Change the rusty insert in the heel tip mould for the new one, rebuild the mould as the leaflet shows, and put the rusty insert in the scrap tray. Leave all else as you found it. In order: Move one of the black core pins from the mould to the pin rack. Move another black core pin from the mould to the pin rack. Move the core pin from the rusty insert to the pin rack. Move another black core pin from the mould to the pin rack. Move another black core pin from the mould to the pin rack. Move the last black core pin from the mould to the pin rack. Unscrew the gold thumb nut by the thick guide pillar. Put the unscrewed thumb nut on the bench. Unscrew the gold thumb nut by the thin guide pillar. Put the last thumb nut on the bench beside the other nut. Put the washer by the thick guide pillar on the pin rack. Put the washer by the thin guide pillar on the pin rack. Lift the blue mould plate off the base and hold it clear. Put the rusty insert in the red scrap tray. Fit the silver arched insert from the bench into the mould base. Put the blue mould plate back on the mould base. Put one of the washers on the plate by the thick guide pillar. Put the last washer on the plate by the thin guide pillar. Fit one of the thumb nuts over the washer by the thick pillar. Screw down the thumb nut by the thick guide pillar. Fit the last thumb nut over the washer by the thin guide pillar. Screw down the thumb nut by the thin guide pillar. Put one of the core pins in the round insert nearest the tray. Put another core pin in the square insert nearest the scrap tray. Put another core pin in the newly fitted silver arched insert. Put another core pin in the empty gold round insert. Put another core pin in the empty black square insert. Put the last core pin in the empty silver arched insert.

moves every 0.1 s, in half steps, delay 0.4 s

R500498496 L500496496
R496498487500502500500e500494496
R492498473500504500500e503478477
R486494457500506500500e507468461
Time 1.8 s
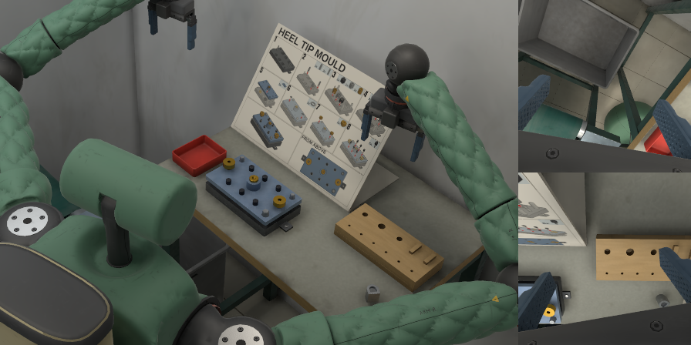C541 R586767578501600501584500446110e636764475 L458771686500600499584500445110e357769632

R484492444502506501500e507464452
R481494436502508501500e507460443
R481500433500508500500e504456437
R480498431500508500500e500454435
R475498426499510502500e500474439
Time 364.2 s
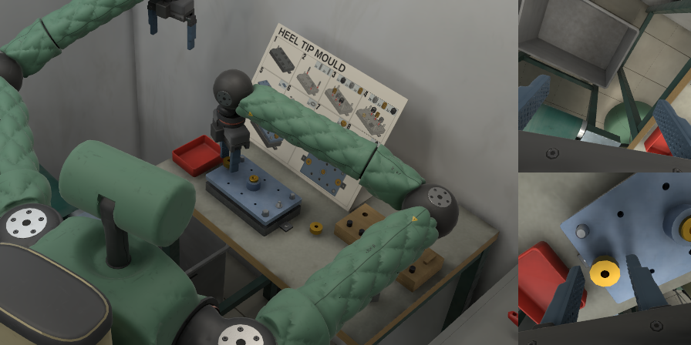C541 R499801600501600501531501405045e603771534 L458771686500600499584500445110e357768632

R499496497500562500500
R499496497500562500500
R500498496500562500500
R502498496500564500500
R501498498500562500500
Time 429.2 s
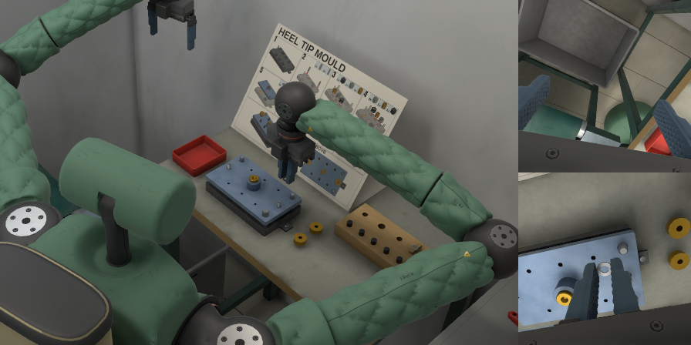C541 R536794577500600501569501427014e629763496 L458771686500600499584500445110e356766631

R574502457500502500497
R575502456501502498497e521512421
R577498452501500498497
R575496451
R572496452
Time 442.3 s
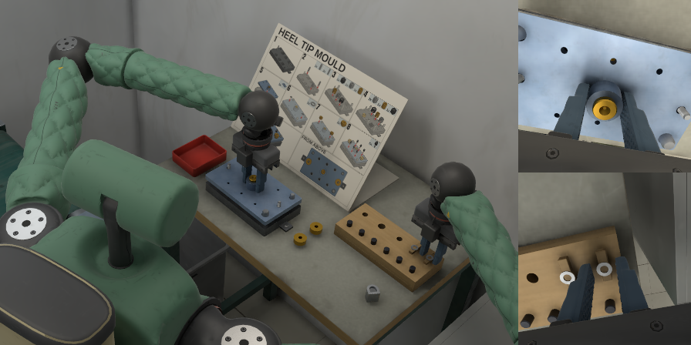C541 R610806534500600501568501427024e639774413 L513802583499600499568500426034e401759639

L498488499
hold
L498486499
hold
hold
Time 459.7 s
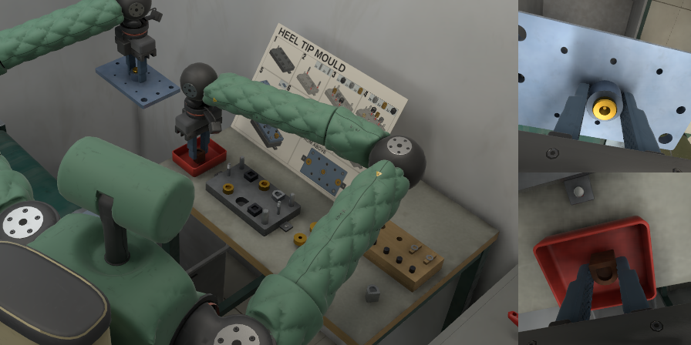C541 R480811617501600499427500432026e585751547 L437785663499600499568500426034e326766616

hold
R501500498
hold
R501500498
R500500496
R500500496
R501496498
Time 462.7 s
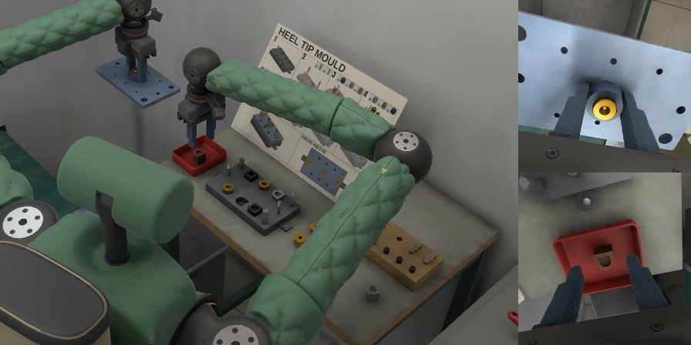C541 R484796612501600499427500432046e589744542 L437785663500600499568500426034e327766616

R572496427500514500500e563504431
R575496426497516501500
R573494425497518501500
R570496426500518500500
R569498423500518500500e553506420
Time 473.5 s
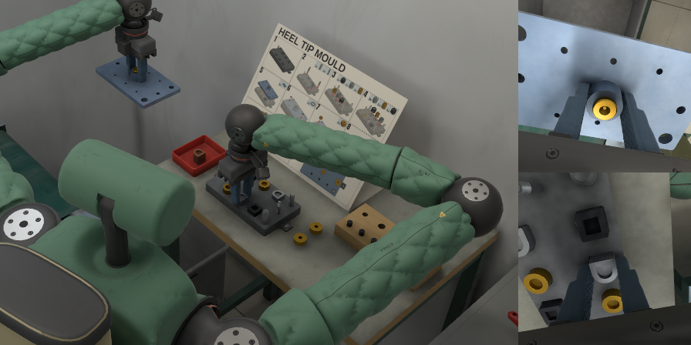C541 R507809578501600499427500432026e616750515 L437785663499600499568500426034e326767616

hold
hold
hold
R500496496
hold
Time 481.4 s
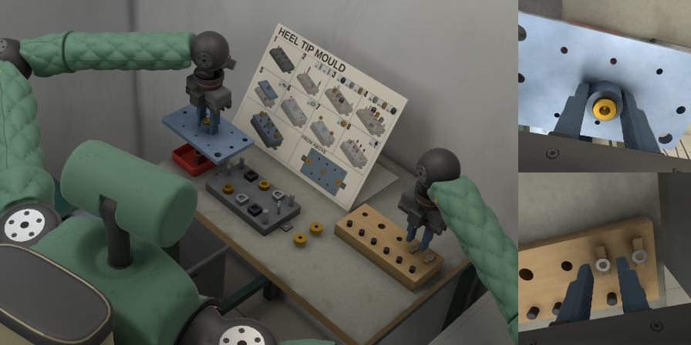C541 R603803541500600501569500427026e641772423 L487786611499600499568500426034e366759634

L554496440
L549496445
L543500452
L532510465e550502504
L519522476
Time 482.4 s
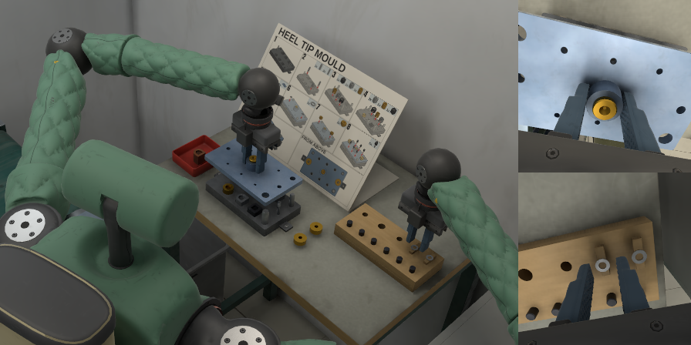C541 R603803541500600501569500427026e641772423 L513790583499600500568500426034e401754639

hold
hold
hold
hold
L496494500
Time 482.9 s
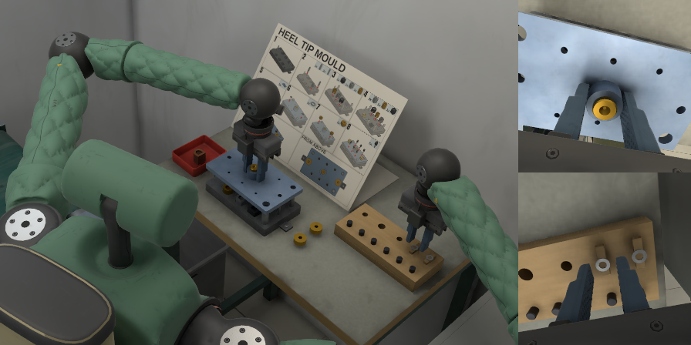C541 R603803541500600501569500427026e641772423 L513794583499600499568500426034e402756639

L495494502
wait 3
L499496497
L500498496
L500496496
L499494497
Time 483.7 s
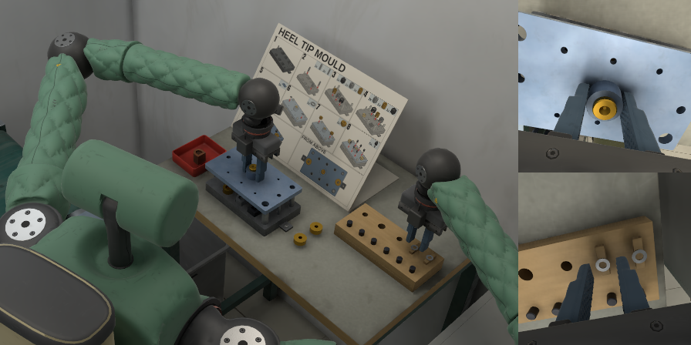C541 R603803541500600501569500427026e641772423 L513795583499600499568500426034e401756639

hold
hold
hold
L497494501
L498496499
L498498499
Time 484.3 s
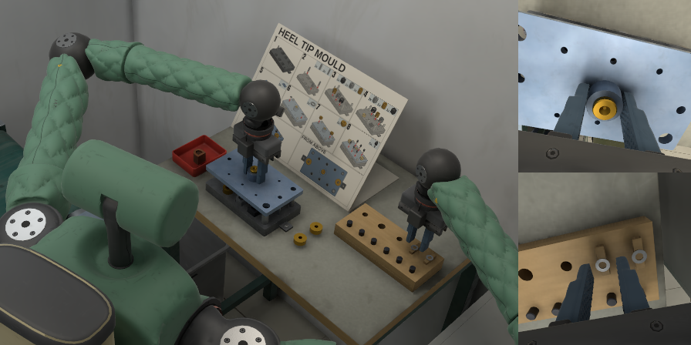C541 R603803541500600501569500427026e641772423 L514795583499600499568500426034e402756639

L496498498
L496498500
hold
L498496499
L498498499
L498500499
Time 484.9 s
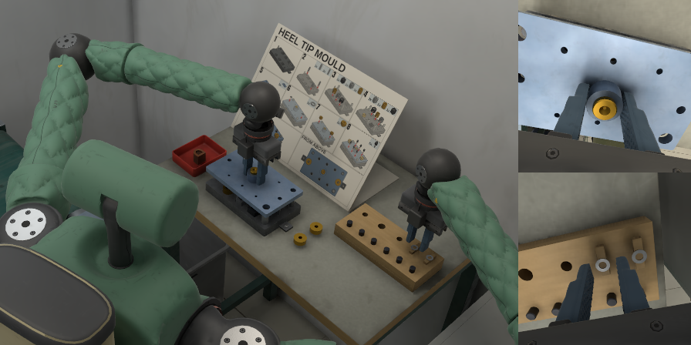C541 R603803541500600501569500427026e641772423 L513797583499600499568500426034e402757639

L496500498
L496502498
L498502499
L498500499
L498500499
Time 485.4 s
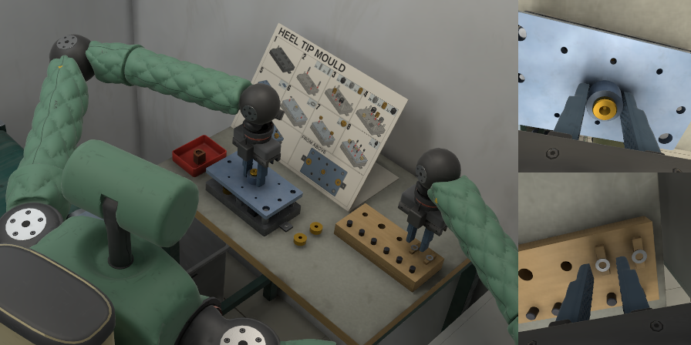C541 R603803541500600501569500427026e641772423 L514798583499600499568500426034e402758639

L496500500
L496500500
L498500499
L498500499
L498498499
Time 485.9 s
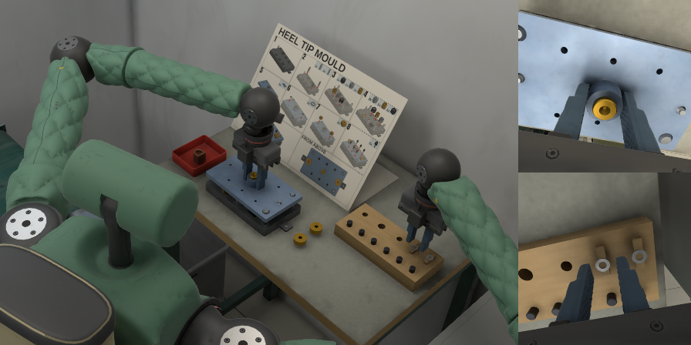C541 R603803541500600501569500427026e641772423 L513801583499600499568500426034e402759640

L498496499
L498498499
hold
L496498498
hold
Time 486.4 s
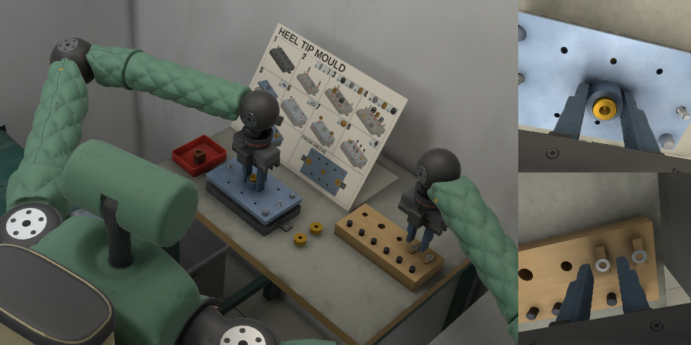C541 R603803541500600501569500427026e641772423 L514802583499600499568500426034e402760640

L496500498
L497502501
hold
L498492499500500500500
hold
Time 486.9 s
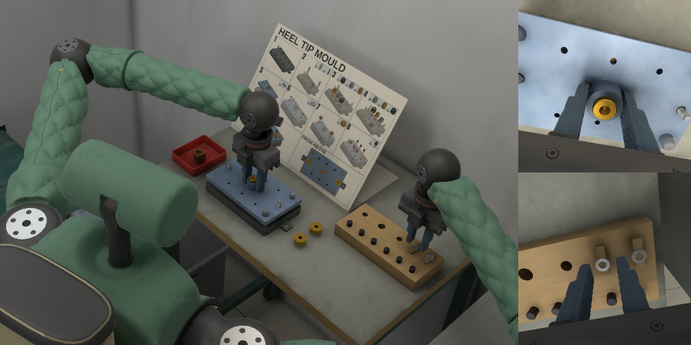C541 R603803541500600501569500427026e641772423 L514803583500600499568500426034e402761640

hold
hold
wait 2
L496494500
hold
L496496500
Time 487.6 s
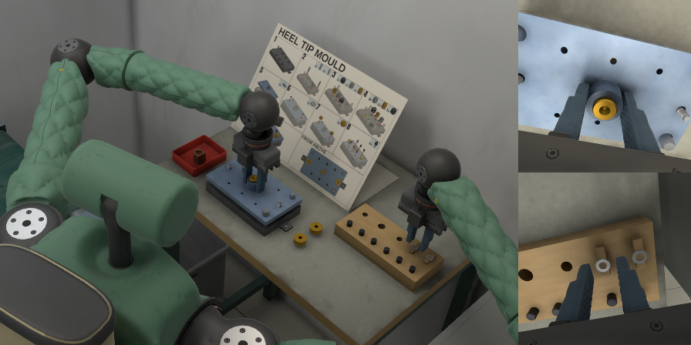C541 R603803541500600501569500427026e641772423 L514803583499600499568500426034e402761640

hold
L498496499
hold
hold
L498492499
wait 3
L496498500500500500521
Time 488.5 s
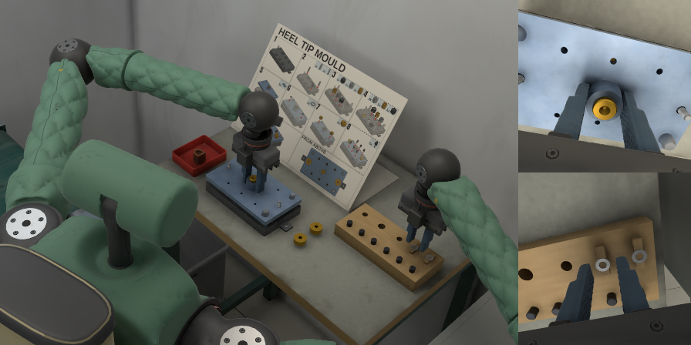C541 R603803541500600501569500427026e641772423 L513803583499600499568500426034e401761640

hold
hold
L498498499
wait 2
L496492498
L497484496
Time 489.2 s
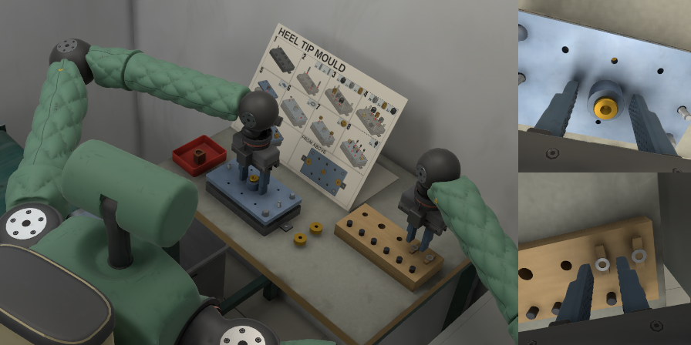C541 R603803541500600501569500427026e641772423 L513803583499600499568500426055e401761640

L499468497
L499452502
L495436506
L487426511
L470440532
L452456554e439494495
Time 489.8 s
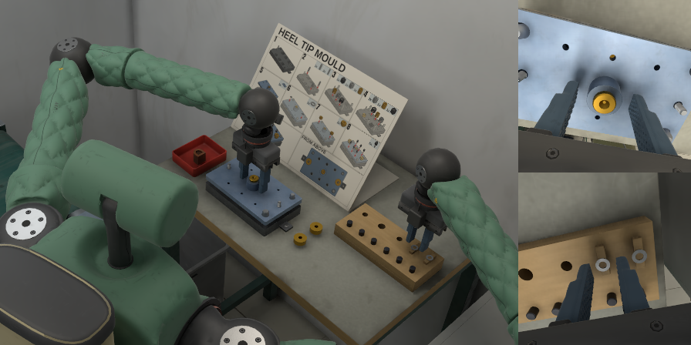C541 R603803541500600501569500427026e641772423 L514798582499600499568500426055e402758639

L443472570500496500500
L444480572500494500540
L445486575500492500540
L442488576500492500540
L439490574502494501540e430512486
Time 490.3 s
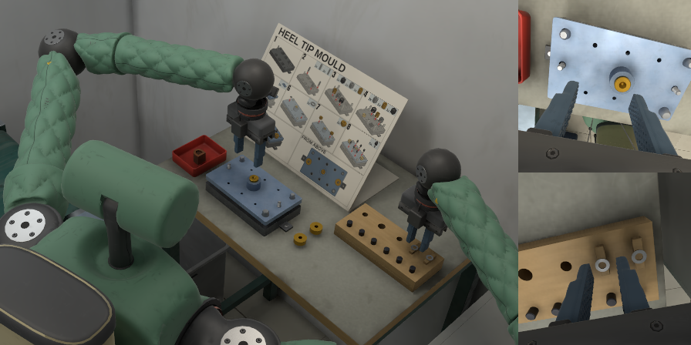C541 R603803541500600501569500427026e641772423 L507784591500600499568499427055e389754638

L436492575503494499526
L439490574501494498500
L441486573500492500500
L443486570502492501500e453506487
L443484570502494501500
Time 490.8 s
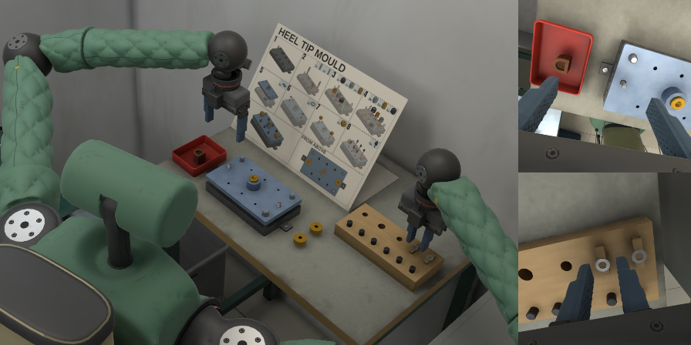C541 R603803541500600501569500427026e641772423 L492781611500600499572500431103e369757634

L442484571500494500500
L442488571500492500500
L442486571502492501500
L441484571502494501500e467502485
L441484573502494501500
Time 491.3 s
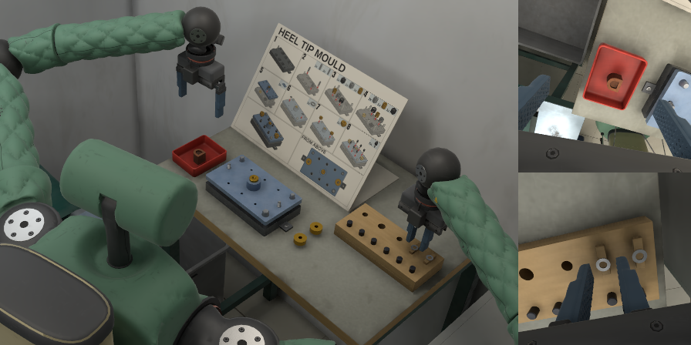C541 R603803541500600501569500427026e641771423 L479778629500600499576499435110e357758631

L445486575500494500500
L449486572500494500500
L452486565502494501500
L461486554502494501500
L470488541e496496498
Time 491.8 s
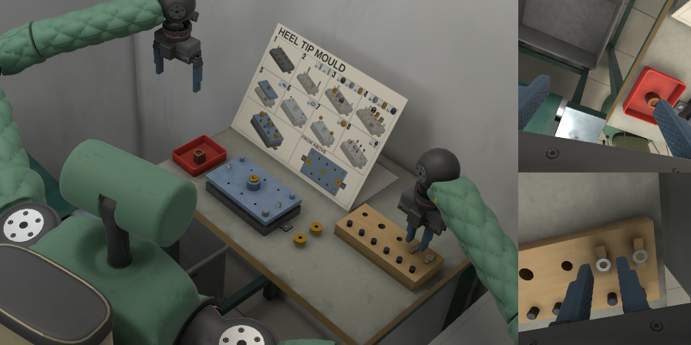C541 R603803541500600501569500427026e641772423 L462775651500600499580500441110e344761626

L478492525503496499500
L485494515
L493496505
hold
hold
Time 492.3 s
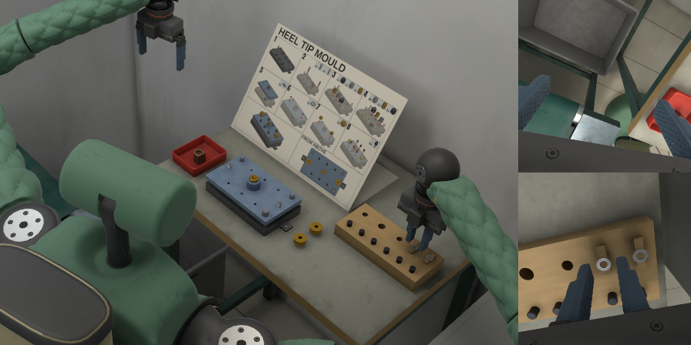C541 R603803541500600501569500427026e641771423 L452772666500600499583500444110e340761624

hold
hold
hold
L502498496
hold
hold
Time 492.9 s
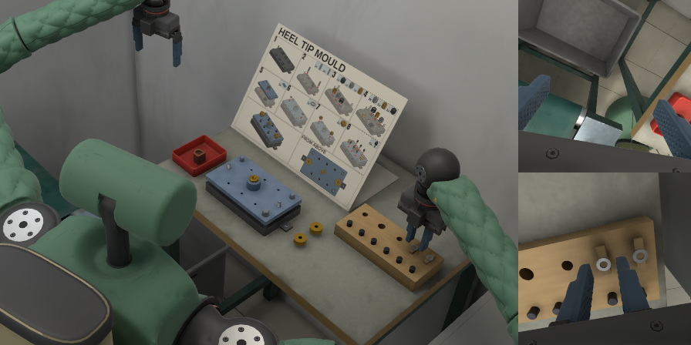C541 R603803541500600501569500427026e641771423 L451772667500600500584500445110e340761623

L499496497
hold
R499498497500500500497
R498500499
R498504499
R498506499
R499508497
R498508499
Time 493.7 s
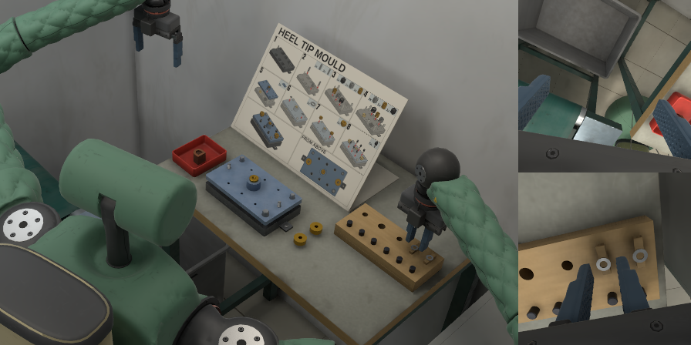C541 R603803541500600501569500427023e641771423 L451772667500600500584500445110e340761623

R498508499
R498506499
R499504497
hold
hold
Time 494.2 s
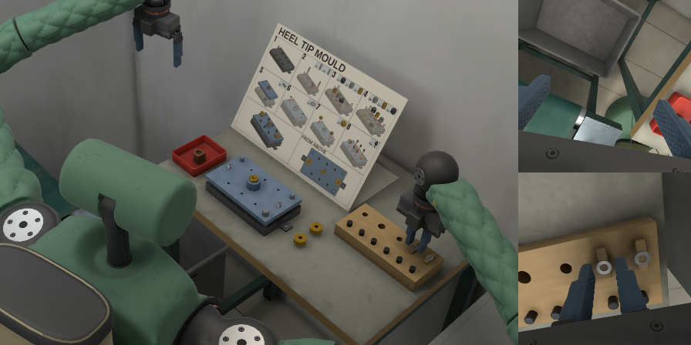C541 R603805541500600501569500427023e641772422 L451772667500600500584500445110e340761623

hold
hold
hold
R498498499
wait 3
R498496499500500500497
hold
hold
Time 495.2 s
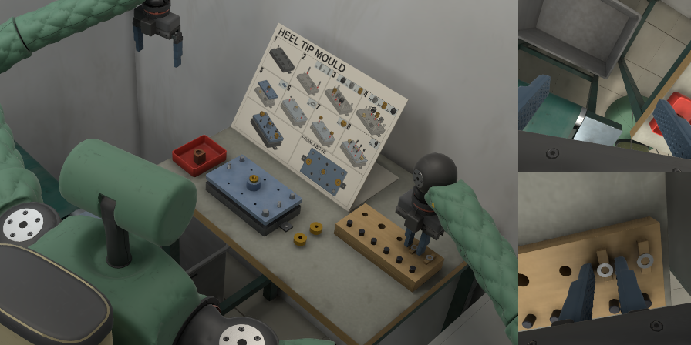C541 R602807541500600501569500427023e641773422 L451772667500600500584500445110e340761623

R501498498500500500497
hold
R499498497500500500497
hold
R499498497500500500497
hold
R498498499500500500497
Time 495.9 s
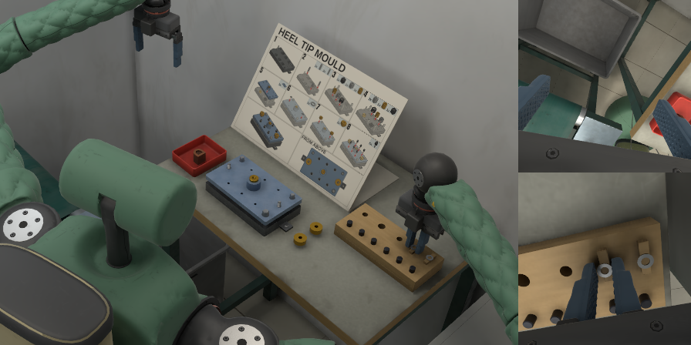C541 R602807541500600500569500427014e641773423 L451772667500600500584500445110e340761623

R498498499500500500497
R499498497500500500497
R501498498500500500497
R501498498501500498497
R498498499501500498497
R498498499502500501497
R499498497502500501497
R499498497500500500500
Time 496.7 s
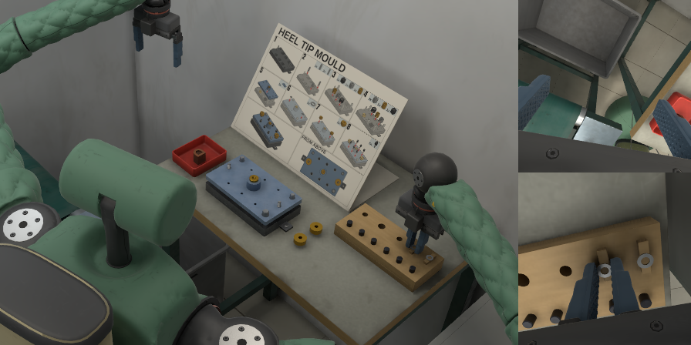C541 R602807541500600500569500427014e641773423 L451772667500600500584500445110e340761623

R499496497
R498492499
R498482499500500500497
R498472499500500500497
R496460498500500500497
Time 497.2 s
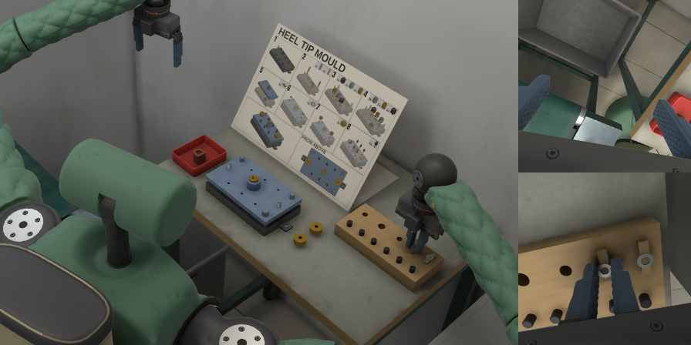C541 R602807541501600501569500427014e641773423 L451772667500600500584500445110e340761623

R492452498500500500497
R475456505500500500497
R449472516500500500497
R429484524e503488563
R420492528
